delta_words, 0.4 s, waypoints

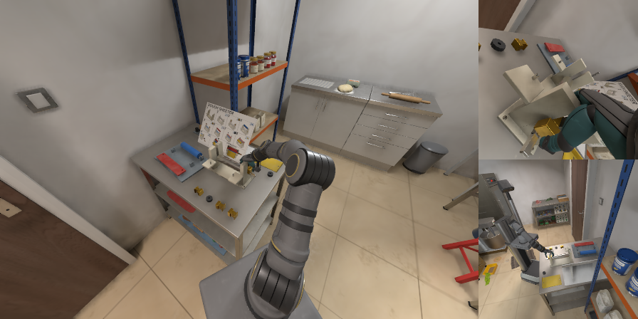R 47 606 606, 8 99 13, -82 -1 58, 51, tips 12 8 104, 17 71 106, 4 71 105. Base. Head -26 42. Camera 721, 0 67 74, 100 0 0

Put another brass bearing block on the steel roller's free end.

R up 10 close 1t500500500i501500500m500500500 B500500500
